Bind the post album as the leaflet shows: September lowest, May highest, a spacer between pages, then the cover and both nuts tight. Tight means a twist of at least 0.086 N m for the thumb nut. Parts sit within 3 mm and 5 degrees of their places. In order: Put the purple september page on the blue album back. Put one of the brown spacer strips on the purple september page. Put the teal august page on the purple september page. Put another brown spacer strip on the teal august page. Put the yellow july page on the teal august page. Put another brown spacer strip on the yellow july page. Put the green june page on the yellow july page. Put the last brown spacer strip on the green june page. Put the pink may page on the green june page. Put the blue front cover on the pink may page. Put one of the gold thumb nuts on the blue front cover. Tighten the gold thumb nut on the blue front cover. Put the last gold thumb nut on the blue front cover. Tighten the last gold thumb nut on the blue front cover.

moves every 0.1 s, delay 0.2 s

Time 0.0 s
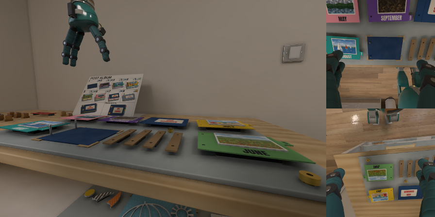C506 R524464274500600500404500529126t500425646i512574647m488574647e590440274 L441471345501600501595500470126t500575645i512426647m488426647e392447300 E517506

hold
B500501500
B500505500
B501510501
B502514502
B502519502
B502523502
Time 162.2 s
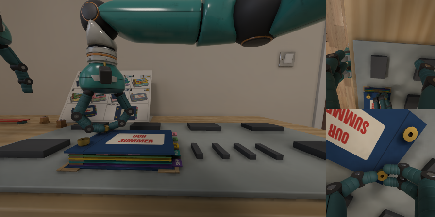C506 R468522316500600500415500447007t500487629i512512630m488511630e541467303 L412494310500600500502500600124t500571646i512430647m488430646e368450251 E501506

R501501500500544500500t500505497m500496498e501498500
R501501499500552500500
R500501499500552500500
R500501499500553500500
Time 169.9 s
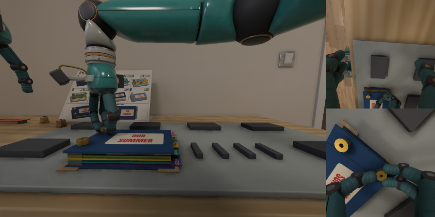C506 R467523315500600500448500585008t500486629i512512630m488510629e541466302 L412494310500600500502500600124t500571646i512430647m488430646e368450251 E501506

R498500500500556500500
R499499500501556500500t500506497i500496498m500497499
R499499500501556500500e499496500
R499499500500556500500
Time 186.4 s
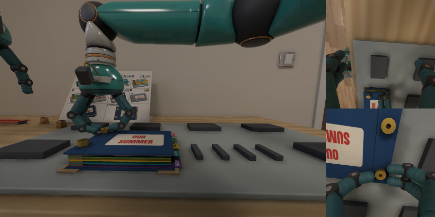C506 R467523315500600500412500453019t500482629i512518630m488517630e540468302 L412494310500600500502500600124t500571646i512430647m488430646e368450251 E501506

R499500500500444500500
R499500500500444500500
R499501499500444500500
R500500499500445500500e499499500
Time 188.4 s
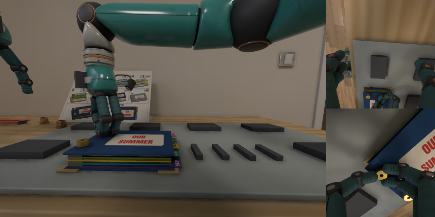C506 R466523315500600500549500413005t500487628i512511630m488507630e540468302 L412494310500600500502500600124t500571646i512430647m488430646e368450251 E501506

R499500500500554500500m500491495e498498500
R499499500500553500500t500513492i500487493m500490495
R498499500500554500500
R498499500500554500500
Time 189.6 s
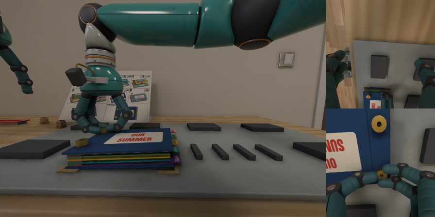C506 R467523316500600500405500531002t500488628i512511631m488502628e540467302 L412494310500600500502500600124t500571646i512430647m488430646e368450251 E501506

R499500501500554500500
R499500501500554500500t500513492i500486492m500499500
R499500500500553500500e499498500
R499500501501553500500
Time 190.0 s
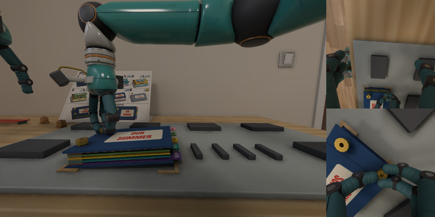C506 R467523315500600500447500585002t500488628i512511631m488502628e540467302 L412494310500600500502500600124t500571646i512430647m488430646e368450251 E501506

R499500501501554500500
R499500501500554500500e501496499
R499500501500554500500
R499499501500554500500
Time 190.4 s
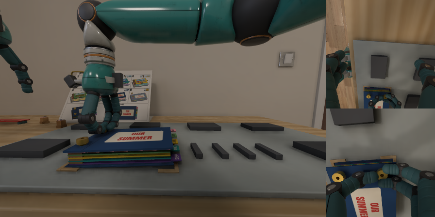C506 R467523315500600500524500597002t500488628i512511631m488502628e540466302 L412494310500600500502500600124t500571646i512430647m488430646e368450251 E501506

R499500501500554500500i500485491
R499499501500549500500
R500499501500530500500e499497500
hold
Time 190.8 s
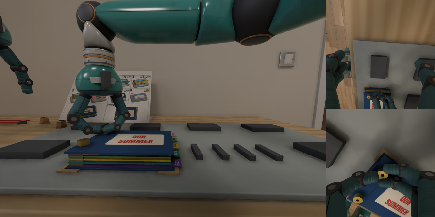C506 R467523315500600500590500544001t500489628i512511631m488503628e540466302 L412495310500600500502500600124t500571646i512430647m488430646e368450251 E501506

Rt500510493i500487492m500500501
Rt500509494i500488492m500501501
Rt500506496i500491495
R501500501500498501500t500502499i500497499
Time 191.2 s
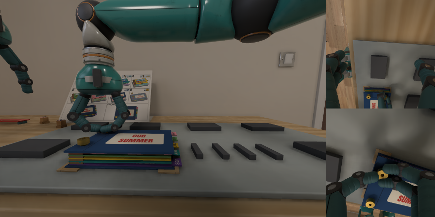C506 R467523315501600500593499536002t500489628i512512631m488503629e540465302 L412494310500600500502500600124t500571646i512430647m488430646e368450251 E501506

R501499501500497501500t500499500i500500501m500501500
R500499501500496500500t500498500i500501500m500502500
R500499501500494500500t500497499i500503499m500504499
R501499501500488500500t500496500i500504499m500507500
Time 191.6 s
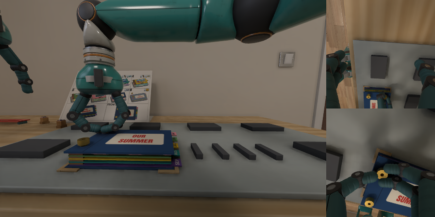C506 R467523315500600500591500540006t500486629i512514632m488503628e540465302 L412494310500600500502500600124t500571646i512430647m488430646e368450251 E501506

R501499501500480500500t500495500i500505498m500514501
R501500501499466500500t500497501i500504499m500516503
R501501501499454499500i500501500m500515503e499501500
R501501500500448500500m500505502
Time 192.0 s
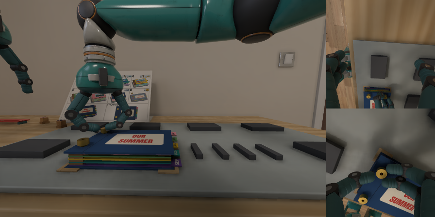C506 R467522315500600500569500572020t500481629i512519630m488517629e541466302 L412494310500600500502500600124t500571646i512430647m488430646e368450251 E501506

R500500500500447500500m500499501
R501500501500447500500i500499500e500500500
R500500501500447500500
R500500501500446500500
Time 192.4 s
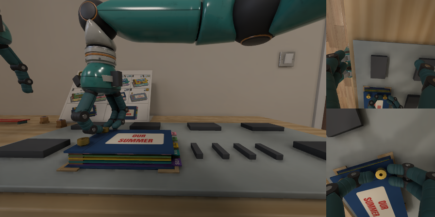C506 R467523315500600500508500600020t500481629i512518631m488519631e541466302 L412494310500600500502500600124t500571646i512430647m488430646e368450251 E501506

R500501500500447500500m500499500
R501500501500447500500e501499500
R500500501500447500500
R500499501500447500500
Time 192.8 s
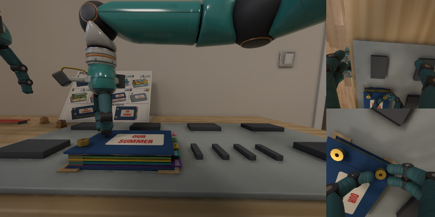C506 R468523316500600500427500568019t500481630i512518631m488518631e541467302 L412494310500600500502500600124t500571646i512430647m488430646e368450251 E501506

R500501500500447499500
R499500501500447500500e499499500
R499500500500447500500
R499499500500448500500
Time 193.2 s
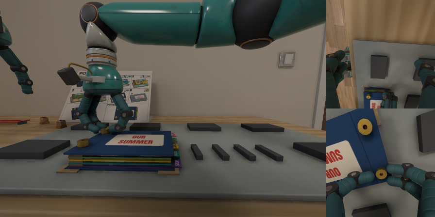C506 R467523316500600500400500496019t500481630i512518631m488518631e541467302 L412494310500600500502500600124t500571646i512430647m488430646e368450251 E501506

R499500500500447500500
R499500500500447500500e498499500
R499500500500447500500
R499500500500447500500
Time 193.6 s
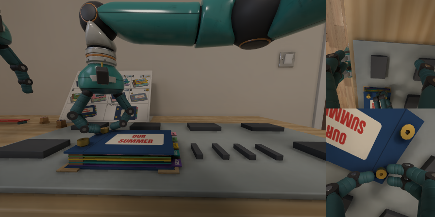C506 R467522316500600500432500427019t500481630i512518631m488518631e540468302 L412494310500600500502500600124t500571646i512430647m488430646e368450251 E501506

R500501500500447500500t500505500i500495500m500495500
R500501500500447500500e499499500
R499501499500447500500i500495500m500495500
R499500499500447500500t500503500i500495500m500495500
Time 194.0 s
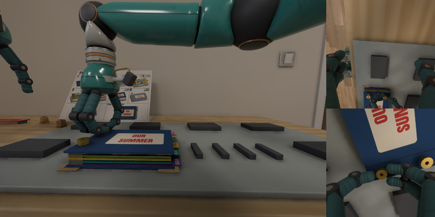C506 R467523316500600500504500400012t500485630i512514631m488514631e540468302 L412494310500600500502500600124t500571646i512430647m488430646e368450251 E501506

R500501499500452500500t500498500i500500499m500495500
R500501500500471500500m500495500
Rt500503497i500496498m500498498
Rt500509495i500492497m500495496
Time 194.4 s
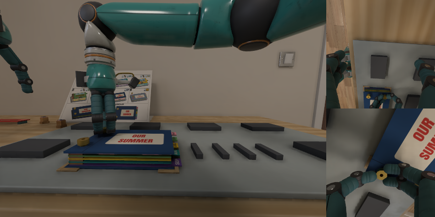C506 R467523316500600499556500417011t500484630i512514630m488509631e540469302 L412494310500600500502500600124t500571646i512430647m488430646e368450251 E501506

Ri500492497
Rt500508496i500493497m500495497
Rt500508495i500492496m500494496
R500499500500504500500t500509495i500491496m500493496e499495500
R500499500500510500500t500510495i500490495m500492496
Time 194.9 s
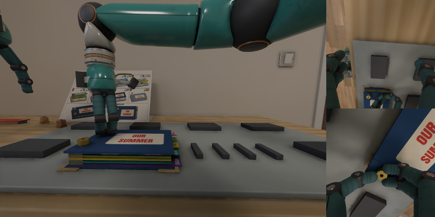C506 R467523316500600500556500417006t500487628i512511630m488509630e540469302 L412494310500600500502500600124t500571646i512430647m488430646e368450251 E501506

R500499500500517500500
R500499500500523500500
R500500500500530500500t500510494i500490495
R500500500500536500500
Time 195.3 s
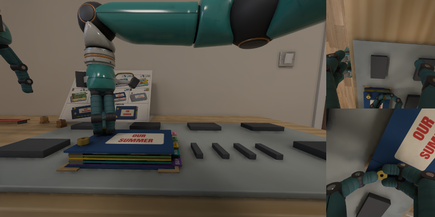C506 R467523316500600500535500406005t500487629i512511630m488508630e540468302 L412494310500600500502500600124t500571646i512430647m488430646e368450251 E501506

R500499500500542500500t500511493m500492495
R500499500501548500500i500489494e500497500
R500500500501552500500t500512493m500491495
R500500500500552500500t500513492i500488493
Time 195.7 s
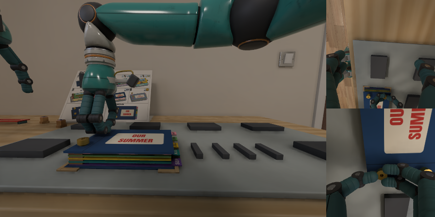C506 R467523316500600500474500403005t500487629i512511630m488508629e540468302 L412494310500600500502500600124t500571646i512430647m488430646e368450251 E501506

R500499500500552501500e501498500
R500499500500553501500
R500499500500553500500
R499500500500553500500
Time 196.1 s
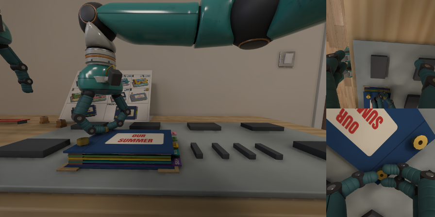C506 R467523316500600500419500441004t500488629i512511630m488507629e540468302 L412494310500600501502499600124t500571646i512430647m488430646e368450251 E501506

R499500500500553500500i500487493m500495498e500497500
R499499500500553500500
R499499500500553500500
R499500500500553500500
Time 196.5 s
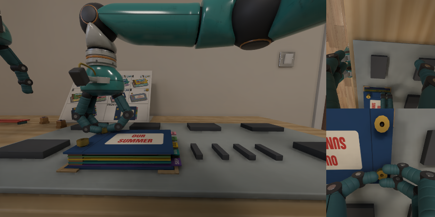C506 R467523316500600500401500516003t500488629i512511630m488505629e541467303 L412494310500600500502500600124t500571646i512430647m488430646e368450252 E501506

R499500501500553500500e498498500
R499500501500553500500
R499499501501553500500
R499499501501554500500
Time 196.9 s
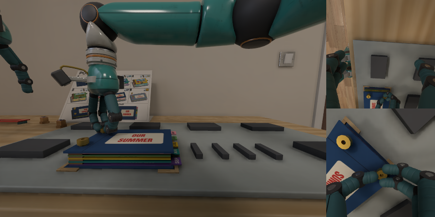C506 R467523316500600499450500586003t500488629i512510630m488505629e541467303 L412494310500600500502500600124t500571646i512430647m488430646e368450252 E501506

R498500501500554500500e499496499
R498500502500553500500
R498500502500544500500
R500500500500489500500i500489494m500493495
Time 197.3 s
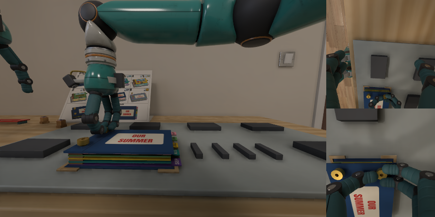C506 R467523315500600500516500599004t500488629i512510630m488506629e540466302 L412494310500600501502499600124t500571646i512430647m488430646e368450251 E501506

hold
R500500501 L500499500
Ri500487493m500495497 L500499500
hold
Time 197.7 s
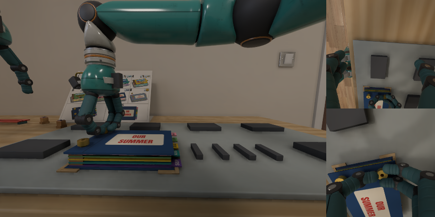C506 R467523315500600500516500599002t500488629i512511631m488504628e541467302 L412494310500600500502500600124t500571646i512430647m488430646e368450251 E501506

R500500501500502500500m500497499
R499500501500510500500
R499500501500517500500
R499500501500512500500e498498500
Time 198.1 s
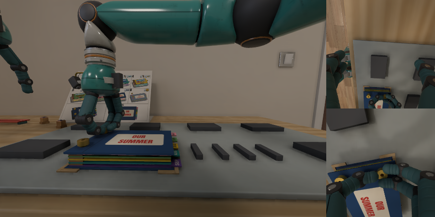C506 R467523315500600500519500598002t500488629i512511631m488503627e541467302 L412494310500600500502500600124t500571646i512430647m488430646e368450251 E501506

hold
hold
hold
R500500500500500500500
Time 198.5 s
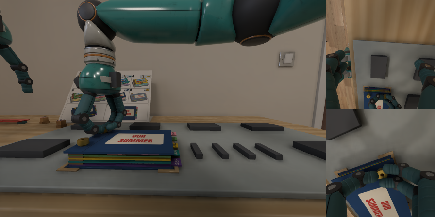C506 R467523315500600500532500595003t500488629i512511631m488504628e541466302 L412494310500600500502500600124t500571646i512430647m488430646e368450252 E501506

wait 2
Rt500512491i500487492m500497500
Rt500510493i500489494m500498500
Rt500504498i500496498m500499500
Rt500499500i500501500m500501500
Rt500498500i500502500m500502500
Rt500497500i500502500m500503500
Rt500496499i500503499m500505500
Rt500490501i500509499m500514502
Rt500493500i500510499m500517503
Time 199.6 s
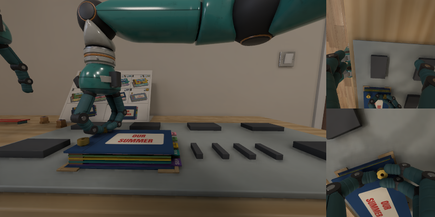C506 R467523315500600500532500595008t500485629i512514631m488506627e541466302 L412494310500600500502500600124t500571646i512430647m488430646e368450252 E501506

Ri500507500m500518503
Ri500501500m500508502
R500499500i500498500m500501501
R501488500500501500500m500497500
